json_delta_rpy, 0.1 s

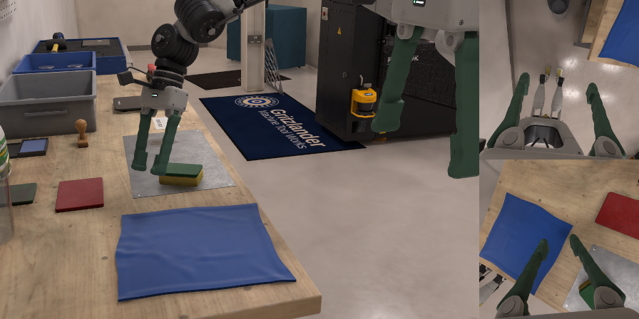R 677 -549 110, 31 32 -89, 54 -83 -11, 47. L 432 -33 316, 0 0 -100, 0 -100 0, 124. Camera 744 380 490, -25 -89 -37, -96 27 -1

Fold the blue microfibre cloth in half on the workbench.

{"right": {"position": {"x": 15.4, "y": 0.7, "z": -10.4}, "rotation": {"roll": 0.7, "pitch": -2.3, "yaw": 1.8}}, "left": {"position": {"x": 0.0, "y": -0.1, "z": 0.0}}}
